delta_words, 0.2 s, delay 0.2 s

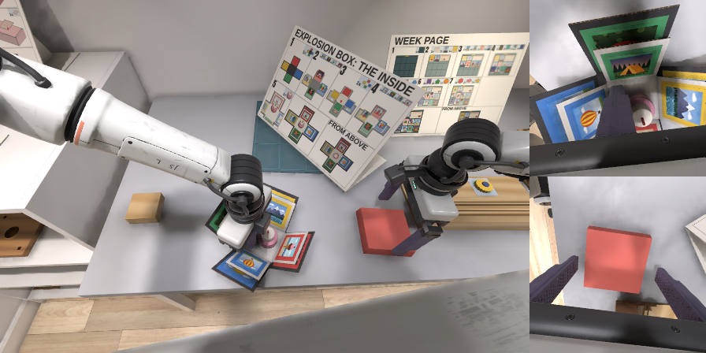R 300 505 237, 0 100 0, 7 0 100, 128. L -36 544 202, -1 100 -1, 46 1 89, 0. Base. Head -10 54. Camera 564, 0 81 59, 100 0 0

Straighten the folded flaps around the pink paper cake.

R right 0 L left 5 down 3 near 2 tipaway 0 open 1 B500500500 E500500
